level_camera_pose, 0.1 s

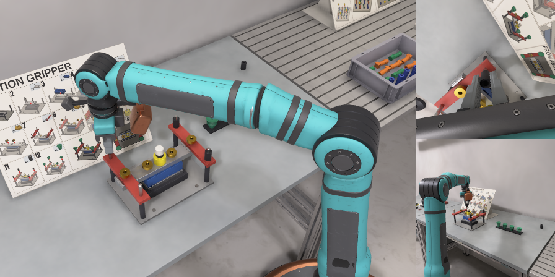R -215 883 827, -1 100 0, -15 0 99, 17. Base. Camera 1031, 3 72 70, 100 -4 0
R446721457499600500485500599017 B500500500

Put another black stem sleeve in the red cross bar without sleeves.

R446726457500600500485500599013
